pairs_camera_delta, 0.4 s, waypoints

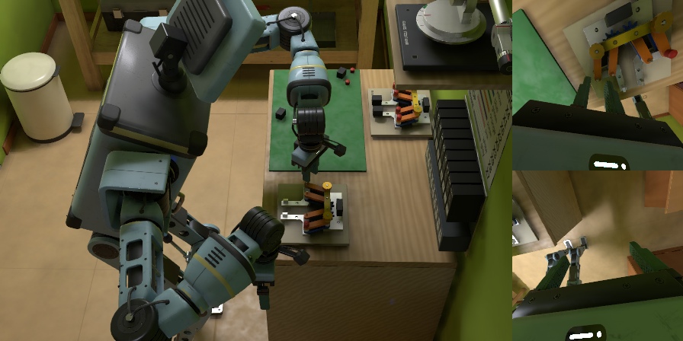R 23 252 1543, 5 64 76, -5 77 -64, 110. L 151 9 1896, 6 65 76, -62 62 -48, 26. Base. Camera 1563, -5 -64 -76

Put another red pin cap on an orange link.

R: position x=+0 y=+0 z=+0 rotation rx=-0.1 ry=+0.0 rz=+0.0 | L: position x=+22 y=-121 z=+113 rotation rx=-0.2 ry=-7.4 rz=-8.2 | base forward=+0 left=+0 turn_left=+0.0
